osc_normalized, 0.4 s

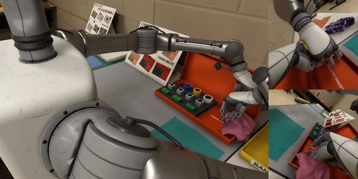R 644 -128 77, 0 0 -100, -7 100 0, 0, tips 19 55 131, 28 64 136, 3 52 131, -11 46 60. L 719 -120 105, 1 0 -100, -6 100 0, 0, tips 18 -48 133, 29 -59 137, 5 -38 127, -11 -47 60. Base. Camera 32 -382 585, 45 70 -56, 84 -54 0

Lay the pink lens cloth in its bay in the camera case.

[-0.005, 0.154, -0.087, 0.000, 0.000, 0.000, 1.00, 0.000, 0.000, 0.000, 0.000, 0.000, 0.000, 0.000, 0.000, 0.000, 0.000, 0.000, 0.000, 0.006, 0.168, -0.130, 0.000, 0.000, 0.000, 0.99, 0.000, 0.000, 0.000, 0.000, 0.000, 0.000, 0.000, 0.000, 0.000, 0.000, 0.000, 0.000, 0.000, 0.000, 0.000]
